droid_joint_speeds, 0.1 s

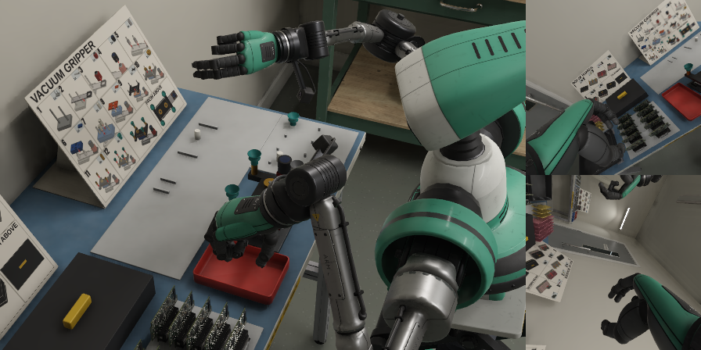R joints 106 42 -66 116 42 -33 -6, 550 43 401, 94 27 -20, -17 89 43, 40, tips 15 19 124, 23 74 126, 6 75 125, -10 40 66, -22 39 60. L joints 14 88 60 115 100 -115 25, 321 400 349, 0 0 -100, -100 0 0, 34, tips 15 -23 124, 24 -71 125, 7 -71 125, -10 -40 66, -21 -39 60. Torso joints 189. Base. Camera 28 1088 1169, 27 -70 -66, -93 -37 0

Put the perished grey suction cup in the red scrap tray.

[0.00, 0.17, 0.05, 0.26, 1.07, -1.04, 0.89, 0.58, 0.000, 0.000, 0.000, 0.000, 0.000, 0.000, 0.000, 0.000, 0.000, 0.000, 0.000, 0.000, 0.000, 0.000, 0.000, -0.01, 0.02, -0.01, -0.02, 0.00, 0.02, 0.00, 0.65, 0.000, 0.000, 0.000, 0.000, 0.000, 0.000, 0.000, 0.000, 0.000, 0.000, 0.000, 0.000, 0.000, 0.000, 0.000, -0.003, 0.000, 0.000, 0.00]
